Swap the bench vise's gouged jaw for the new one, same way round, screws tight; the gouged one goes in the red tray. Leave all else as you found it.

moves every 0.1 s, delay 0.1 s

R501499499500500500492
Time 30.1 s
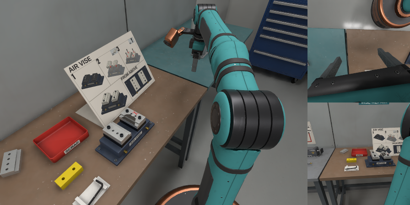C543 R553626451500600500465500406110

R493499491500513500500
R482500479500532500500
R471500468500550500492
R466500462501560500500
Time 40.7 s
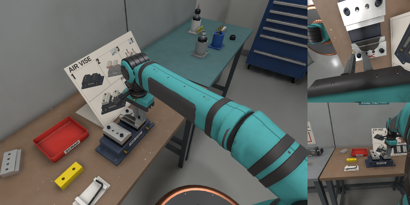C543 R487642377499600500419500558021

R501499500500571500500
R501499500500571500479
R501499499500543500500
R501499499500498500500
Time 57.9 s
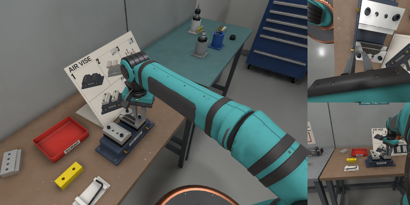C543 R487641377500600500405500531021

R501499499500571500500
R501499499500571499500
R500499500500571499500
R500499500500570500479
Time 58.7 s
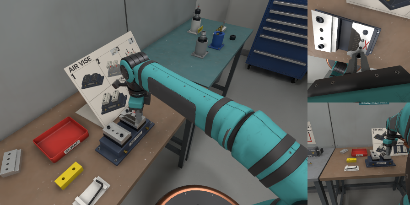C543 R487641378500600501510499599012

R501499499500430500500
R501499499500429500500
R501499499501429500500
R501499499500429500500
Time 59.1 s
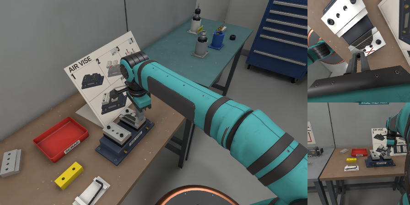C543 R487641378500600500440501580012

R501499499500429501500
R501499499500429501500
R501499499500429501500
R501499499500429500500
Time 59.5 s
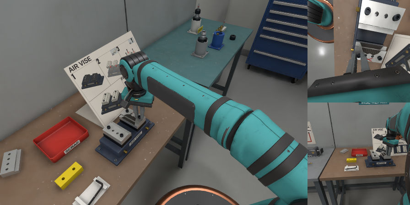C543 R487641378501600500402501521012

R501499499500429500500
R501499499499429500500
R501499499499429500500
R501499499499429500500
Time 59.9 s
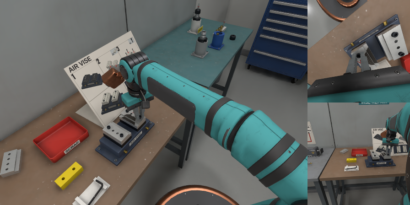C543 R487641378500600501424501435012

R501499499499429500500
R501499499499430500500
R501499499499430500500
R501499499499430500500
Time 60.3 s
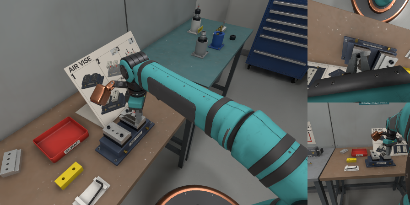C543 R487641378500600501496501400012

R501499499499429499500
R501499499499429499500
R501499499499429499500
R501498499499429499500
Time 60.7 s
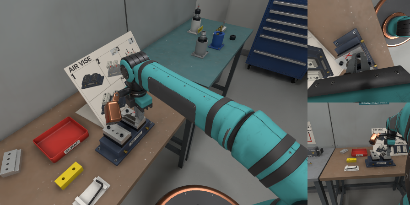C543 R487641378500600501570501429012

R501497499500429499500
R501497499500429500500
R501497499500436500500
R501498499500457500500
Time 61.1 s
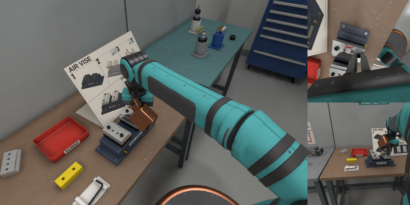C543 R487640377500600500600500502012

R501498499500478499500
hold
R501499500
hold
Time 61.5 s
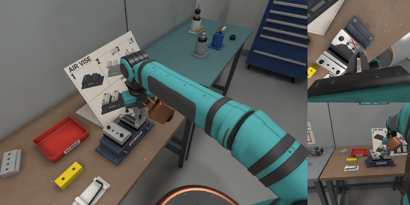C543 R487640377500600500592500539012

R501499500
R501489499
R500475499
R491468492
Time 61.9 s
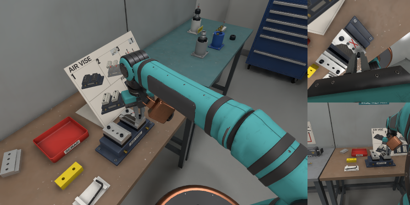C543 R487638377500600500592500540012

R479469482
R476479480
R484488485
R494495493
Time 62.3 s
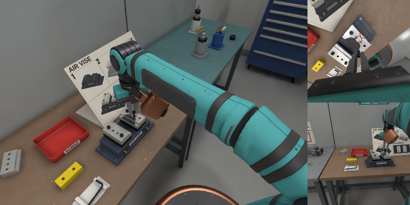C543 R481629373501600500592499540012

hold
hold
hold
R479499488500490500500
R457499475500480500500
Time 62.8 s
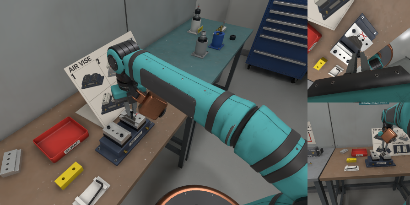C543 R480629372500600500592500540012

R438500465500473500500
R433501462500472501500
R432501461499475501500
R433502460499478501500
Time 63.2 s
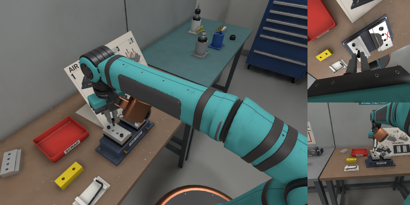C543 R464629363501600501579499561012

R438507455499481501500
R444515450499482501500
R452522444500486501500
R456526441500489501500
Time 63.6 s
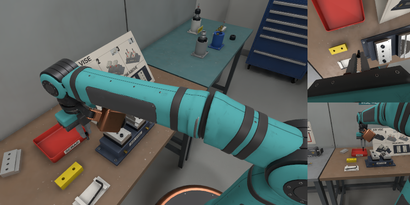C543 R440632347501600500561499579012

R460528442
R464530447499497501500
R475531462
R486531478
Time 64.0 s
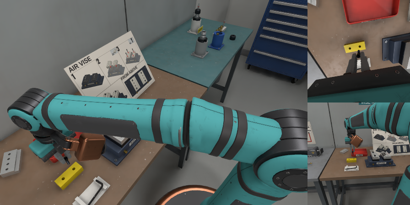C543 R427642329501600501555499583012

R495522491
hold
hold
hold
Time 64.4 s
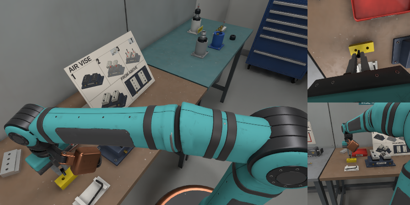C543 R425649325500600500555500583012

hold
R499500498
R498500496
R496500494
R496501493
R497502495
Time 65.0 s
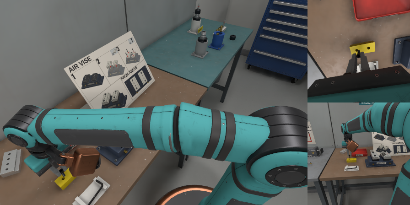C543 R424649324500600500555500583012

R499503497
R500505499
R501507500
R501510500
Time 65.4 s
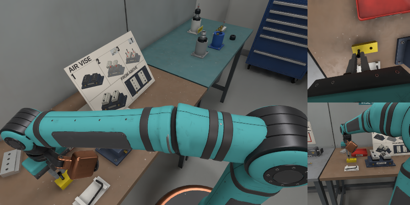C543 R423650323500600500555500583012

R501512500
R501512500
R501511500
R501507500
